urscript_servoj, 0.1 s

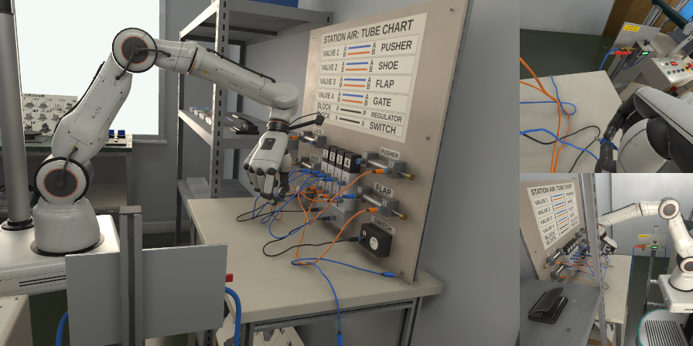R joints 9 22 87 -54 105 113, 585 -174 994, 25 1 -97, -83 -51 -21, 0, tips 24 54 153, 26 79 156, 10 64 89, -15 61 80, -31 60 72. Torso joints 463. Base. Camera 73 -988 1311, 46 85 -24, 88 -46 8
servoj([0.1578, 0.3775, 1.5198, -0.9356, 1.8402, 1.9729])
rq_move(255)
set_thumb([0.024, 0.054, 0.153])
set_index([0.026, 0.079, 0.156])
set_middle([0.010, 0.064, 0.089])
set_ring([-0.015, 0.061, 0.080])
set_little([-0.031, 0.060, 0.072])
set_torso([0.463])
set_base([0.000, 0.000, 0.0000])

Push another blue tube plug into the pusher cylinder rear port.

servoj([0.1894, 0.3841, 1.4325, -0.9450, 1.7725, 1.7701])
set_thumb([0.026, 0.067, 0.147])
set_index([0.028, 0.067, 0.149])
set_little([-0.031, 0.059, 0.073])
set_base([0.000, 0.000, 0.0001])
